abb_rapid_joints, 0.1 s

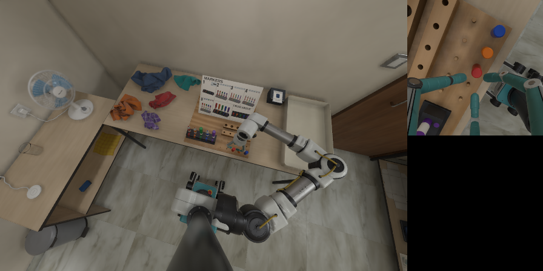R joints 102 46 -98 117 -87 85 72, 429 -112 96, 0 0 -100, -100 2 0, 33, tips 0 -23 200, 19 11 200, -20 11 199. Torso joints 280. Base. Camera 114 9 999, 34 11 -93, 29 -96 -1
MoveAbsJ [102.4,45.6,-98.1,116.6,-87.4,85.0,71.6], vmax, fine, tool0;
g_MoveTo 32.8;
Set_thumb [0.0,-23.1,199.8];
Set_index [19.5,11.2,199.7];
Set_middle [-20.0,11.0,199.1];
Set_torso [280.0];
Set_base [0.0,0.0,0.0];

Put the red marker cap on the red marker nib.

MoveAbsJ [98.6,46.1,-100.2,116.8,-92.3,82.1,72.2], vmax, fine, tool0;
g_MoveTo 32.6;
Set_index [19.4,11.1,199.8];
Set_middle [-20.2,11.0,199.1];
